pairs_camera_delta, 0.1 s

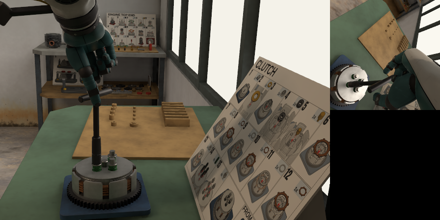R -123 -28 676, 24 92 32, -19 -28 94, 28, tips 15 17 124, 15 77 126, 6 43 74, -10 40 66, -21 39 60. Base. Camera 1175, 4 -96 -28

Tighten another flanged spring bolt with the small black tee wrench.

position x=-1 y=-1 z=+0 rotation rx=-0.1 ry=+0.2 rz=+0.1 grip=-1 thumb thumb_x=+0 thumb_y=+0 thumb_z=+0 index index_x=+0 index_y=+0 index_z=+0 middle middle_x=+0 middle_y=+0 middle_z=+1 ring ring_x=+0 ring_y=+0 ring_z=+0 little little_x=+1 little_y=+0 little_z=+0 | base forward=+0 left=+0 turn_left=+0.0
